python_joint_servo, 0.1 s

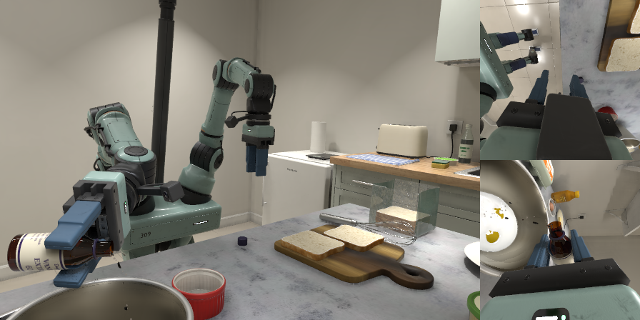R joints 8 44 -4 52 75 -31 8, 659 -483 169, 72 -64 -26, 20 -16 97, 41. L joints -64 21 -46 90 -7 74 97, 347 65 163, 0 0 -100, 97 -23 0, 45. Torso joints 280. Camera 1055 -567 341, -77 62 -16, 63 78 3
right.servo_j([0.145, 0.763, -0.078, 0.900, 1.315, -0.540, 0.132])
right.gripper.move(0.041)
left.servo_j([-1.121, 0.370, -0.804, 1.570, -0.119, 1.292, 1.699])
left.gripper.move(0.045)
torso.move(0.280)

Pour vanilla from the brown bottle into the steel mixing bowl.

right.servo_j([0.164, 0.753, -0.056, 0.914, 1.322, -0.508, 0.214])
right.gripper.move(0.032)
